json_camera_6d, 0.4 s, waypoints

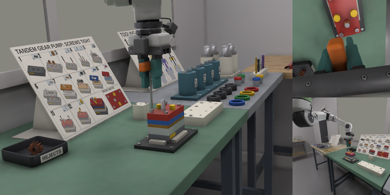R 13 -36 946, 6 98 21, 84 7 -54, 21. Base. Camera 1169, -6 -98 -21
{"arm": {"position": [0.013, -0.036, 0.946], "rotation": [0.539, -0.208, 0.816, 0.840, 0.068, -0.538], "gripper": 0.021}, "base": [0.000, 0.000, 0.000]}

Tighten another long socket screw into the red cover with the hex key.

{"arm": {"position": [0.014, -0.032, 0.946], "rotation": [0.794, -0.175, 0.582, 0.605, 0.137, -0.784], "gripper": 0.000}, "base": [0.000, 0.000, 0.000]}
